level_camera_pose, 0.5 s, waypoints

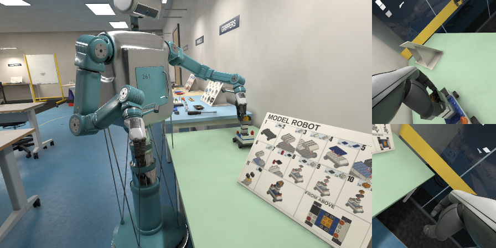R -157 291 639, 0 100 -1, 22 -1 -98, 15, tips 15 26 124, 15 68 125, 7 44 74. L 292 293 1150, 0 100 0, -10 0 99, 18, tips 16 -23 124, 16 -67 125, 6 -45 63. Base. Camera 458, -1 27 96, 100 4 0
R461573410500600499522499402015t500500500i500500500m500500500 L573573537500600500490500599018t500500500i500500500m500500500 B500500500

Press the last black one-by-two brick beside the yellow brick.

R461573410500600499522499402014 L573566539500600500490500599028t500506500i500492500m500500507
